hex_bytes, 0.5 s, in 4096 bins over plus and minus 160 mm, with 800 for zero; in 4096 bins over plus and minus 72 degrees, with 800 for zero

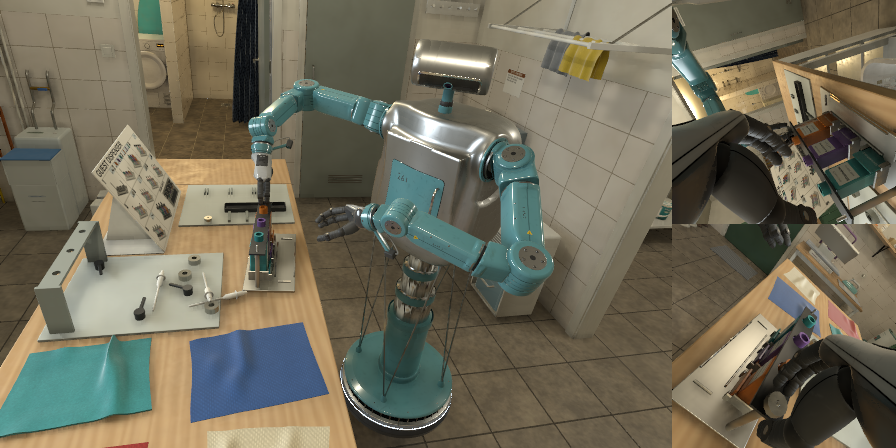R -176 594 1174, 0 100 1, 5 1 -100, 38, tips 15 20 124, 24 74 126, 6 74 125. L 8 540 913, -88 47 -3, 5 2 -100, 59, tips 15 -10 125, 24 -84 126, 7 -84 126. Base. Camera 740, 4 49 87, 100 -8 0

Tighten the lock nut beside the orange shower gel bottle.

80A8087FD7F97FA2819A580080080080080080080080080080080080080080080061C800800800800800800800800800800800800
